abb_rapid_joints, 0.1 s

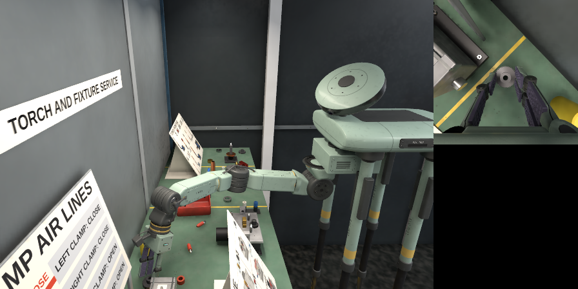R joints -6 100 -84 49 -90 82 10, 862 396 38, 23 23 -95, 71 -71 0, 36. Torso joints 616. Base. Camera 645 1092 730, 0 -94 -35, -100 0 -1
MoveAbsJ [-5.6,99.8,-83.9,48.9,-90.0,82.3,10.2], vmax, fine, tool0;
g_MoveTo 36.1;
Set_torso [616.0];
Set_base [0.0,0.0,0.0];

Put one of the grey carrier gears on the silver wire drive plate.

MoveAbsJ [-5.4,99.5,-84.0,49.3,-90.1,81.9,10.4], vmax, fine, tool0;
g_MoveTo 10.4;
Set_base [-0.1,-0.2,0.0];
